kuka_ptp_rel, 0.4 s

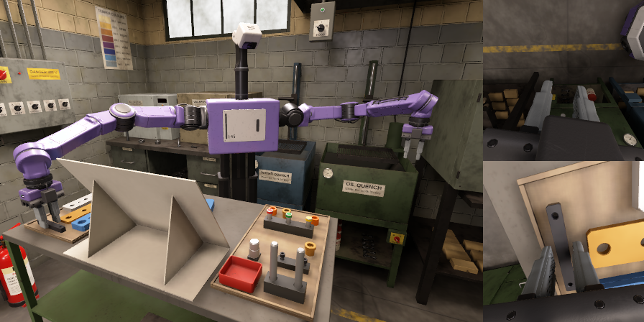R joints 112 67 37 45 94 89 68, 468 -690 32, -1 0 -100, -82 57 1, 26. L joints 166 88 25 77 -46 -127 -11, 415 635 163, 0 0 -100, -69 -72 0, 31. Torso joints 780. Base. Camera 1263 -203 453, -94 16 -30, 16 99 -1

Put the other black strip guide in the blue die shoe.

R: PTP_REL {A1 -0.46, A2 -0.23, A3 0.12, A4 -0.49, A5 0.36, A6 0.02, A7 -0.25}
R: GRIP(0.0)
L: PTP_REL {A1 -0.04, A2 -0.09, A3 -0.03, A4 0.06, A5 0.05, A6 0.05, A7 0.06}
